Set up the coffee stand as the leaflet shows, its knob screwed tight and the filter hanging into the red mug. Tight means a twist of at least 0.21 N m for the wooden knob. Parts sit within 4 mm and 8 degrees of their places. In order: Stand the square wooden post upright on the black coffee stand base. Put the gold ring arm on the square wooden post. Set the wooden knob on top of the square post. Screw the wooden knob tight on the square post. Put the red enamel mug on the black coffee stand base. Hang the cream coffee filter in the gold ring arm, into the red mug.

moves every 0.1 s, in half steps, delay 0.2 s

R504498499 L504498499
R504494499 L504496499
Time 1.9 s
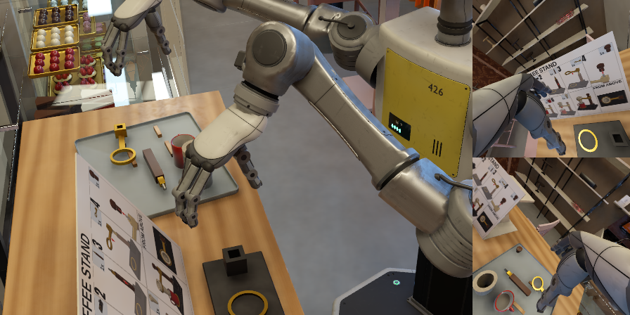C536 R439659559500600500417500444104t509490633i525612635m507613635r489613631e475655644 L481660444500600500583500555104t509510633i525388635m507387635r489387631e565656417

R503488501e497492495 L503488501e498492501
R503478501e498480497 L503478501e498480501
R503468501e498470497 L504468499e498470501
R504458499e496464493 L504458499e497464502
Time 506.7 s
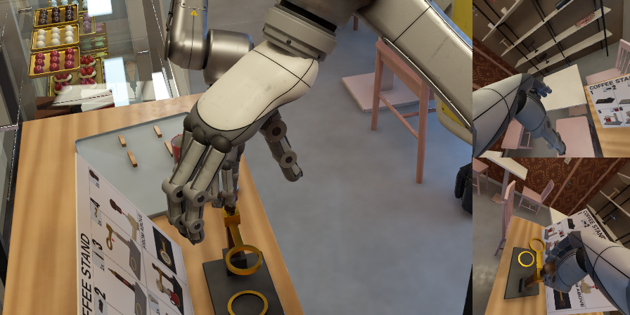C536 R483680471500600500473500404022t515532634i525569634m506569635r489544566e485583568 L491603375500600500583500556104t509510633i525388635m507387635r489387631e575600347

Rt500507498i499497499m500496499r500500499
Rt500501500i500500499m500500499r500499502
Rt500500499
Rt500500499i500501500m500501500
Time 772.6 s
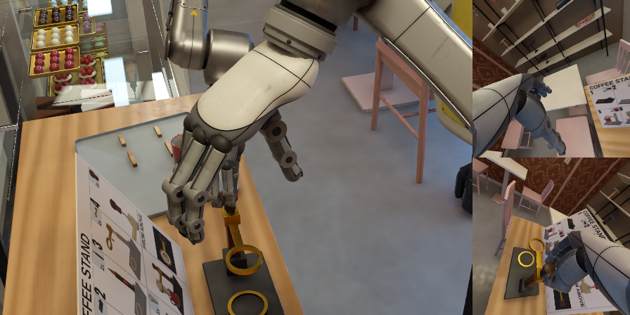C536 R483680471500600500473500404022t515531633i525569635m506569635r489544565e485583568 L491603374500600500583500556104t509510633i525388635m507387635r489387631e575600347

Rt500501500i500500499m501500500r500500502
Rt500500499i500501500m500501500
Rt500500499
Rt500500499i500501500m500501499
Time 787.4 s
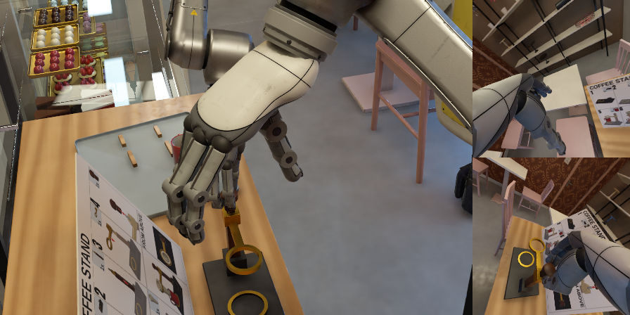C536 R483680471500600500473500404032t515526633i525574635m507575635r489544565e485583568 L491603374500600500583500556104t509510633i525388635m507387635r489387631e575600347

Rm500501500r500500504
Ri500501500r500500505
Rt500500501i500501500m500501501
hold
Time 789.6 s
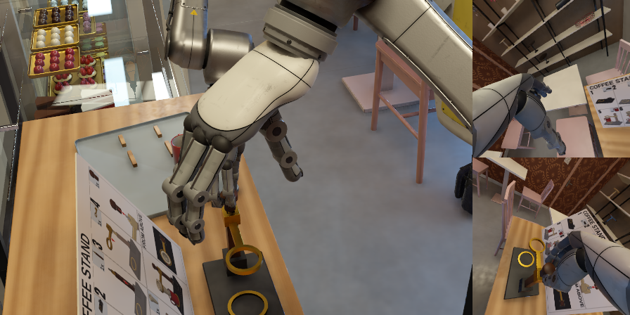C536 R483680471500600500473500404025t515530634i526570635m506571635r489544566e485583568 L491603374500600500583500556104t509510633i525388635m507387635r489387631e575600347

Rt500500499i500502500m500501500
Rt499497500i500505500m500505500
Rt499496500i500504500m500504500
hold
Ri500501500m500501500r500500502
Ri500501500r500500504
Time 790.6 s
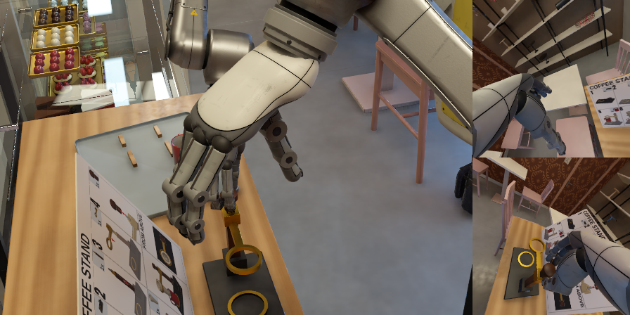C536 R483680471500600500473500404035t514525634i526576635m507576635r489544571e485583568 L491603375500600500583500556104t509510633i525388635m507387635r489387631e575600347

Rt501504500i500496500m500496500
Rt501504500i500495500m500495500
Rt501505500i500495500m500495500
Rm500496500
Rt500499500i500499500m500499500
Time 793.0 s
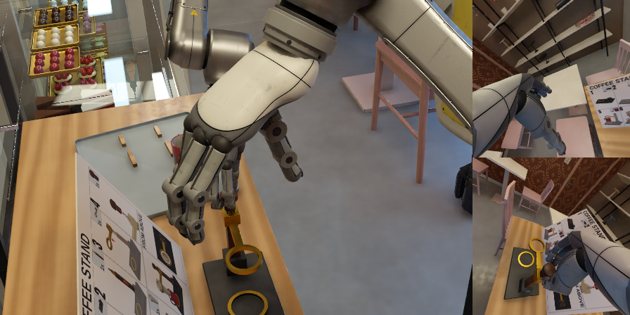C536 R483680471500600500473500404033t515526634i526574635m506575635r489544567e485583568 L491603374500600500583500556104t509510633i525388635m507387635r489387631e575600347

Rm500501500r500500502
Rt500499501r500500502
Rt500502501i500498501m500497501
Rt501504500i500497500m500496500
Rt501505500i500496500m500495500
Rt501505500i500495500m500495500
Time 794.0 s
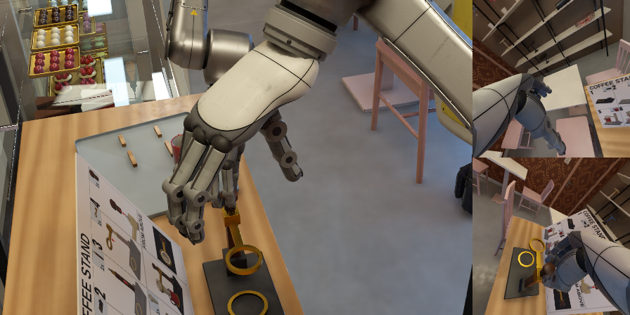C536 R483680471500600500473500404025t515530634i526570636m506571636r489544571e485583568 L491603375500600500583500556104t509510633i525388635m507387635r489387631e575600347

Rt502521493i499492497r500500497
Rt501513497i499495499m500494498r500500497
Rt500513497r500500497
Rt500513497r500500497
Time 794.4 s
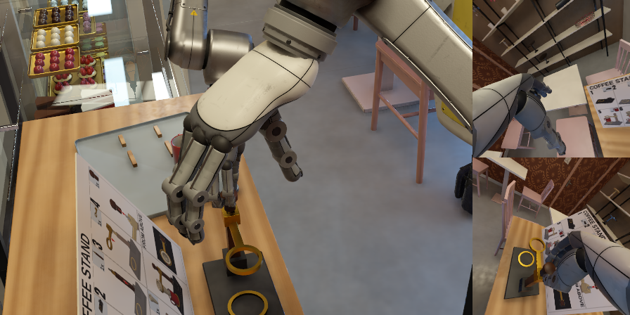C536 R483680471500600500473500404022t516532633i525570635m507570635r489544568e485583568 L491603375500600500583500556104t509510633i525388635m507387635r489387631e575600347

Rt500514496r500500497
Rt500507498i500497499m500497499r500500499
Rt500500499i500500499m500499500r500500502
Rt500499500i500501500m500501500
hold
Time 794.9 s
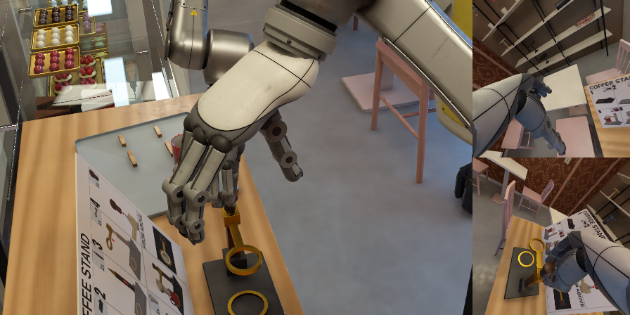C536 R483680471500600500473500404023t515531634i525570635m507570635r489544564e485583568 L491603375500600500583500556104t509510633i525388635m507387635r489387631e575600347

Rt500500501i500502501m500502500
Rt500499500i500502500
Rt500497500i500504500m500504500
Rt500497499i500502500
Ri500502500
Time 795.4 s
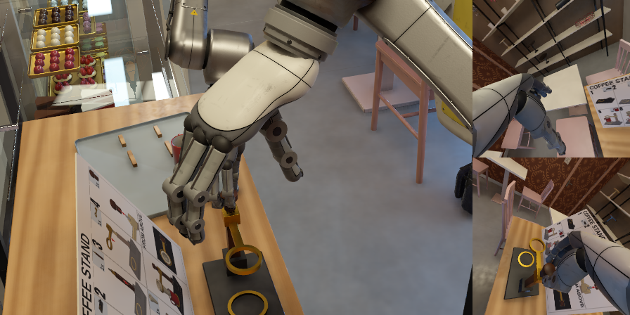C536 R483680471500600500473500404029t515528634i525573635m507573635r489544567e485583568 L491603374500600500583500556104t509510633i525388635m507387635r489387631e575600347

Rt500498500i500501500r500500502
Ri500502500m500501500r500500503
Rr500500504
hold
hold
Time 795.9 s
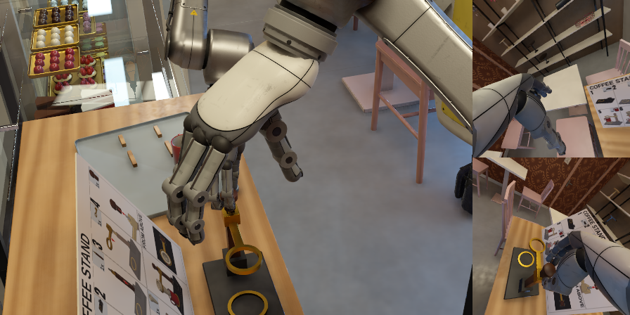C536 R483680471500600500473500404035t514525634i525576635m507576635r489544569e485583568 L491603374500600500583500556104t509510633i525388635m507387635r489387631e575600347

Rt500503500i500498500m500497500
Rt501504500i500496500m500496500
Rt501504500m500496500
Rt501504500i500496500m500496500
Ri500496500m500496500
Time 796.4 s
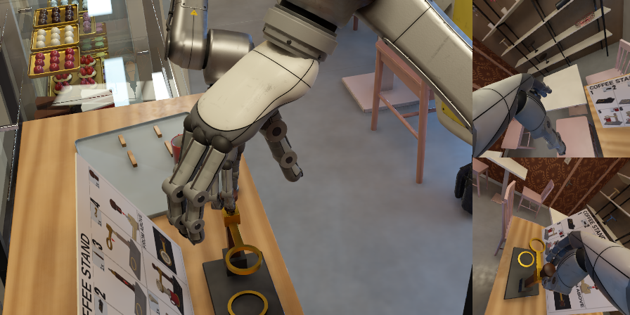C536 R483680471500600500473500404030t515528634i525574635m507573635r489544571e485583568 L491603374500600500583500556104t509510633i525388635m507387635r489387631e575600347

Rt500499500i500499500m500500501
Rt500507499i500498500m500497499r500500499
Rt501515496i499495498m500494497r500500497
Rt502521494i499492498m500491496
Rt501519494r500500497
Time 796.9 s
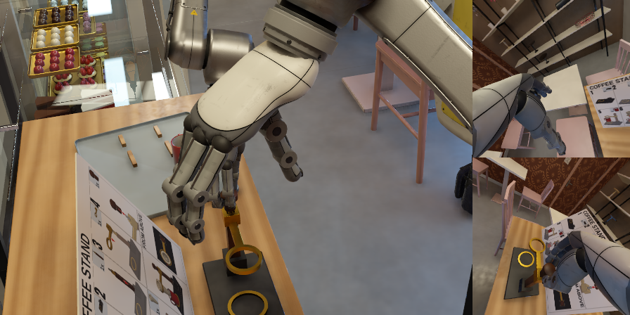C536 R483680471500600500473500404025t515530634i526570635m507571635r489544571e485583568 L491603374500600500583500556104t509510633i525388635m507387635r489387631e575600347

Rt501515496r500500497
Rt501515496r500500497
Rt501515496r500500497
Rt501515496r500501497
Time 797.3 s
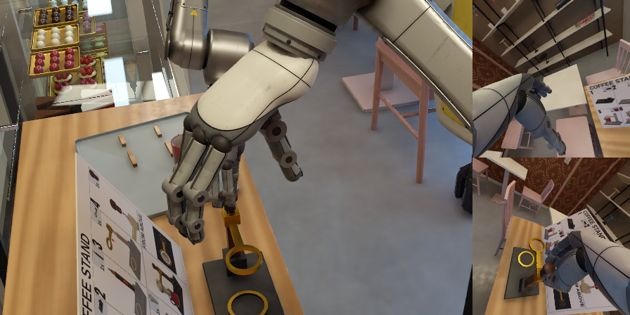C536 R483680471500600500473500404022t515532634i526569635m507570635r489544567e485583568 L491603375500600500583500556104t509510633i525388635m507387635r489387631e575600347

Rt501514496i499494498r500501497
Rt500507498i500497499m500496499r500500499
Rt500501500i500500501m500499500r500499502
Rt500499500i500501500m500501500
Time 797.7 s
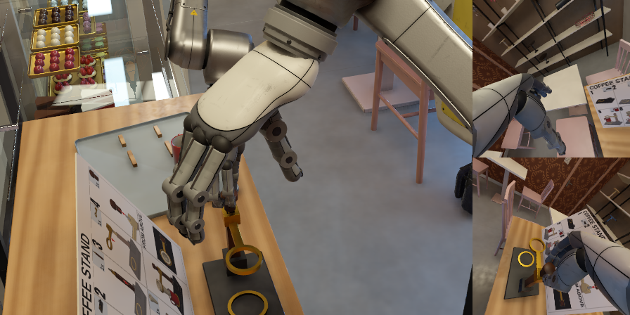C536 R483680471500600500473500404024t515530634i526570635m507570635r489544563e485583568 L491603375500600500583500556104t509510633i525388635m507387635r489387631e575600347

hold
Rt500500499i500501500m500501500
Rt500499500i500502500m500502500
Rt499496500i500504500m500505500
hold
Ri500503500r500500501
Ri500502500r500500503
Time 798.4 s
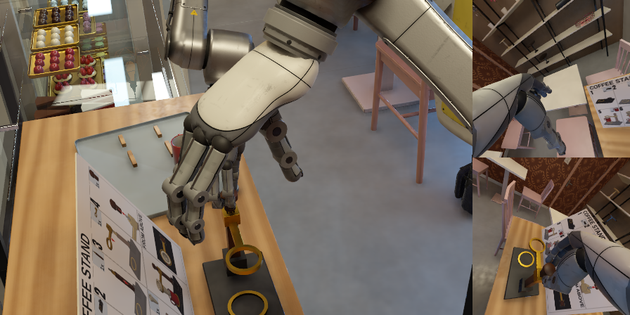C536 R483680471500600500473500404031t515527634i526573635m507574635r489544565e485583568 L491603374500600500583500556104t509510633i525388635m507387635r489387631e575600347

Ri500502500r500500505
hold
Rr500500503
hold
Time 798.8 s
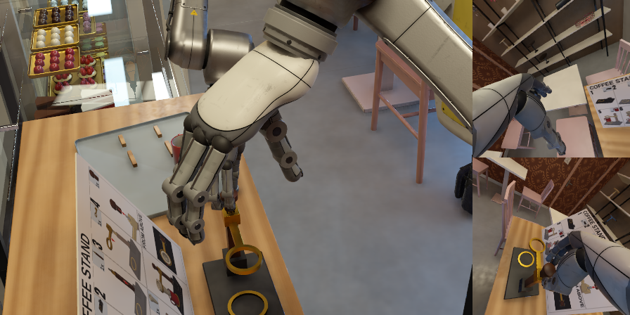C536 R483680471500600500473500404035t514525634i526576635m507576635r489544568e485583568 L491603374500600500583500556104t509510633i525388635m507387635r489387631e575600347

Rt500503500i500497500m500497500r500500501
Rt501504500i500496500m500496500
Rm500496500
Rt501503500i500496500m500496500
Rt500503500i500496500m500496500
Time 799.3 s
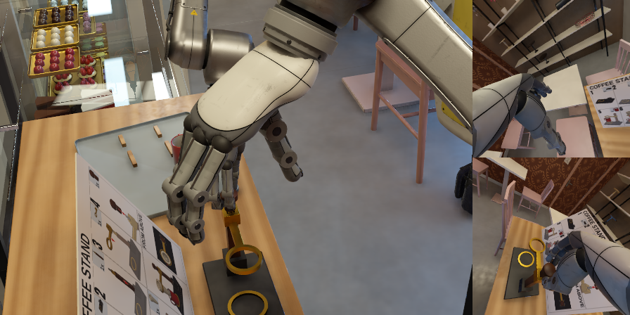C536 R483680471500600500473500404029t515528634i526573635m507573635r489544571e485583568 L491603374500600500583500556104t509510633i525388635m507387635r489387631e575600347

hold
Rt500506499m500497499r500500499
Rt501514496i499496498m499494497r500500497
Rt502520494i498492497m499491496
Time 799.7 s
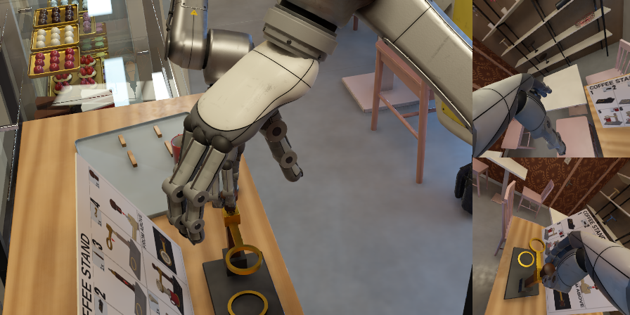C536 R483680471500600500473500404024t515530634i526570635m507570635r489544571e485583568 L491603374500600500583500556104t509510633i525388635m507387635r489387631e575600347

Rt501519494r500500497
Rt501516495i499493498m500492497r500500497
Rt501515496r500500497
Rt501515496r500500497
Rt500515496r500501497
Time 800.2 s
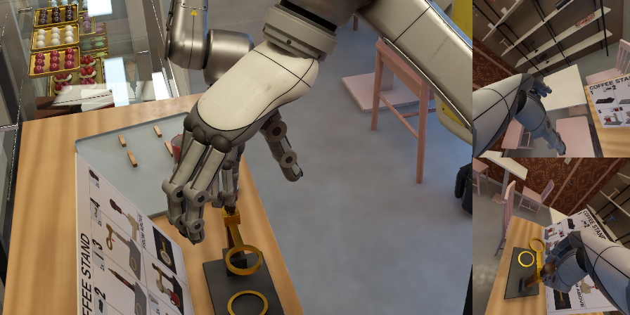C536 R483680471500600500473500404022t515531633i525569634m507570635r489544566e485583568 L491603375500600500583500556104t509510633i525388635m507387635r489387631e575600347

Rt500515496i499493499r500501497
Rt500508498i499497499m500496499r500500499
Rt500501500i500500499m500499500r500499502
Rt500499500i500501500m500501500
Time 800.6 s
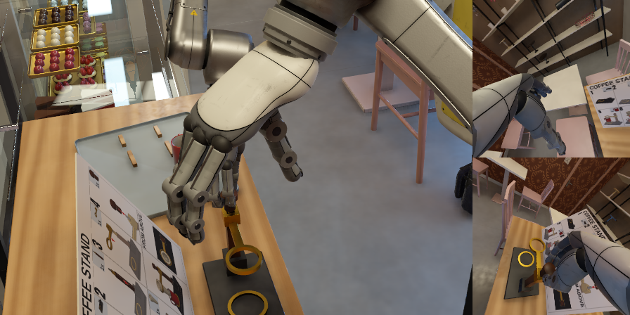C536 R483680471500600500473500404022t515531634i526569635m507570635r489545563e485583568 L491603375500600500583500556104t509510633i525388635m507387635r489387631e575600347

Ri500501500
Rt500500499i500501500m500501499
Rt500499500i500501500m500501500
Rt500497500i500504500m500504500
Rt499497500i500503500
Rm500503500r500500501
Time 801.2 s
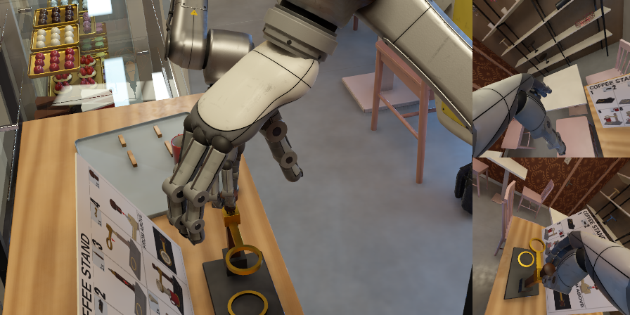C536 R483680471500600500473500404027t515528634i526571635m507572635r489544565e485583568 L491603374500600500583500556104t509510633i525388635m507387635r489387631e575600347

Ri500502500m500502500r500500503
Rr500500505
Ri500502501
Rt500499501r500500503
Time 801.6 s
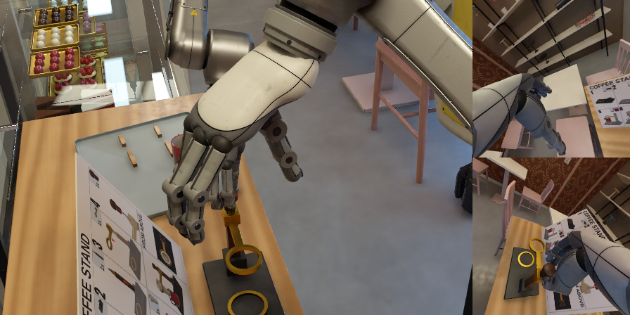C536 R483680471500600500473500404033t515526634i526575635m507576635r489543567e485583568 L491603374500600500583500556104t509510633i525388635m507387635r489387631e575600347

hold
Rt500502500i500498500m500498500r500500501
Rt501506500i500495500m500496501
Ri500495500
Rt501504500i500495500m500496500
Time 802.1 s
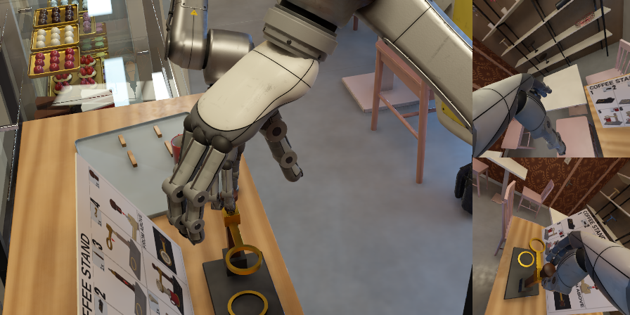C536 R483680471500600500473500404033t514526634i526575635m507575635r489543571e485583568 L491603374500600500583500556104t509510633i525388635m507387635r489387631e575600347

Rt500501500i500499500m500499500
Rt501509498i499497499m500496498r500500499
Rt501517495i499493498m500493497r500500497
Rt502523493i499490497m500490496
Rt502521493i499490497r500500497
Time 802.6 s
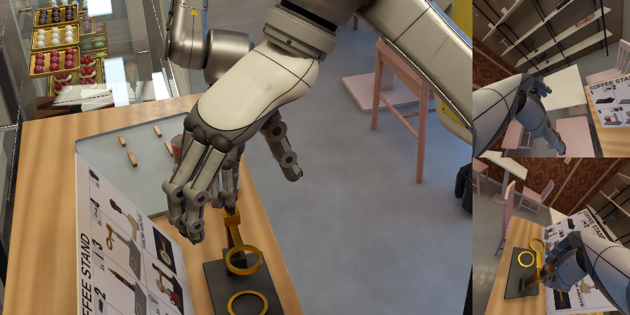C536 R483680471500600500473500404023t515531634i525570635m507571635r489544570e485583568 L491603375500600500583500556104t509510633i525388635m507387635r489387631e575600347

Rt502522493i498489497m499489496r500500497
Rt502521493i498489497r500500497
Rt501520494i498490497m499490497r500500497
Rt501519494m500491497r500501497
Rt501510498i499495499m500496499r500500499
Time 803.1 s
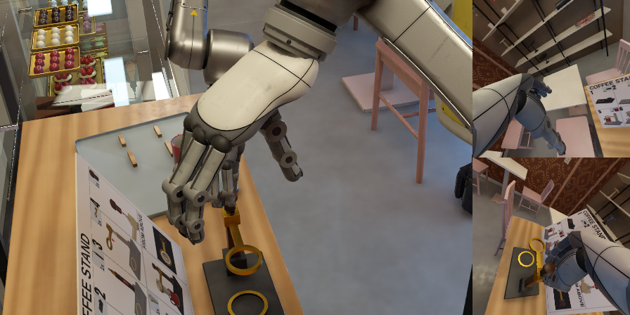C536 R483680471500600500473500404022t515532634i525569635m506570635r489544565e485583568 L491603375500600500583500556104t509510633i525388635m507387635r489387631e575600347

Rt500501500i501500500m500500499r500500502
Rt500499500i500501500m500501500
hold
Ri500501500m500501500
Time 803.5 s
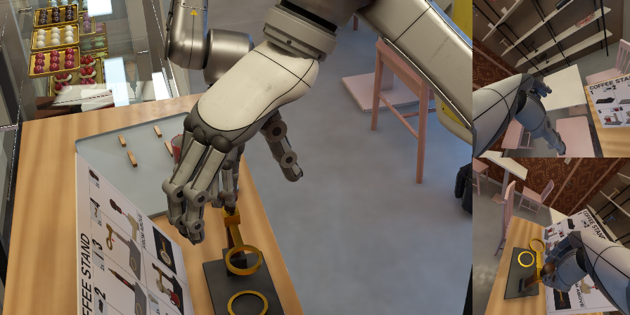C536 R483680471500600500473500404025t515529634i526570635m506571635r489544566e485583568 L491603374500600500583500556104t509510633i525388635m507387635r489387631e575600347

Rt500500499i500502500m500501500
Rt499496500i500505500m500505500
Rt499495500i500505500m500505500r500500503
Rr500500504
Rt500498500i500502500r500500504
hold
